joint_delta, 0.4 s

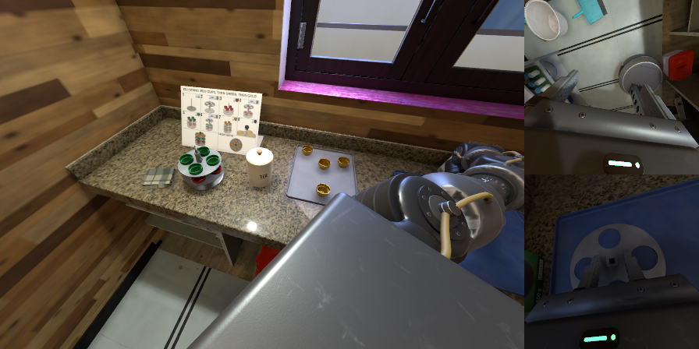R joints 112 118 -129 40 -56 -40 -17, -188 -927 32, -66 -38 -64, -50 87 0, 40. L joints -9 125 8 133 -63 23 144, 337 458 242, 0 0 -100, 0 -100 0, 110. Torso joints 729. Base. Head -43 47. Camera 108 -55 601, 50 -47 -73, -68 -73 0

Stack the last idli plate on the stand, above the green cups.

R525508503493513481472500 L499500501500500500501500 B500500500 E501500
